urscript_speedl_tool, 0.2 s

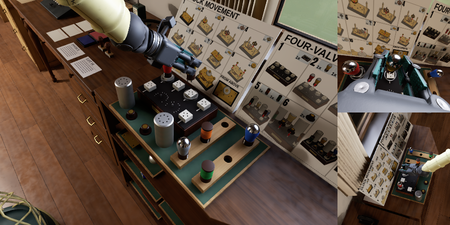R 57 407 588, 68 63 37, 48 -2 -87, 35. Camera 596, -1 73 68, 100 1 0

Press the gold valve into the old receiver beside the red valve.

speedl(in_tool([-0.049, -0.150, -0.013, 0.54, 0.02, -0.46]), a=5)
rq_move(254)
